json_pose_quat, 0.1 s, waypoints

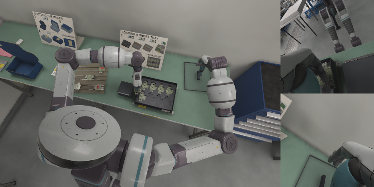R 788 -484 238, 0 0 -100, 100 0 0, 119, tips 21 -14 152, 30 130 154, 6 130 155. L 590 -35 130, 18 2 -98, 93 33 17, 0, tips 24 -43 133, 28 -71 136, 9 -55 81. Base. Camera 103 -201 1112, 39 11 -91, 25 -97 -1
{"right": {"position": [0.788, -0.484, 0.238], "rotation": [0.000, 0.707, 0.707, -0.001], "gripper": 0.119, "thumb": [0.021, -0.014, 0.152], "index": [0.030, 0.130, 0.154], "middle": [0.006, 0.130, 0.155]}, "left": {"position": [0.590, -0.035, 0.130], "rotation": [0.067, 0.578, 0.811, 0.058], "gripper": 0.000, "thumb": [0.024, -0.043, 0.133], "index": [0.028, -0.071, 0.136], "middle": [0.009, -0.055, 0.081]}, "base": [0.000, 0.000, 0.000]}

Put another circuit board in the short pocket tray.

{"right": {"rotation": [0.000, 0.707, 0.707, 0.000]}, "left": {"position": [0.577, -0.142, 0.120], "rotation": [0.075, 0.636, 0.766, 0.064], "thumb": [0.025, -0.047, 0.131], "index": [0.028, -0.068, 0.134], "middle": [0.009, -0.054, 0.081]}}
